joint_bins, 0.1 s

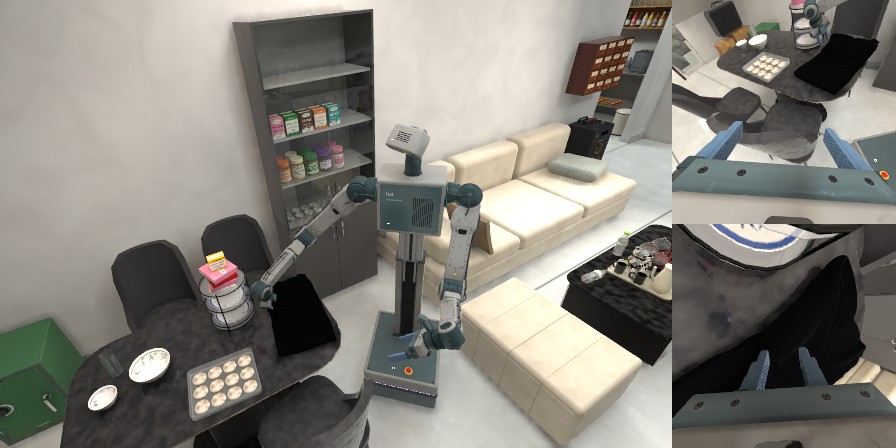R joints 4 46 65 33 -99 59, 352 -678 847, -43 -11 -90, -87 -22 44, 40. L joints 35 -4 78 54 -102 -90, 663 27 1100, 1 -83 -56, -94 19 -29, 110. Torso joints 915. Camera 1448 114 2162, -79 -28 -55, -28 96 -8

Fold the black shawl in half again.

131 123 128 116 124 119 69 128 128 128 128 128 128 255 128
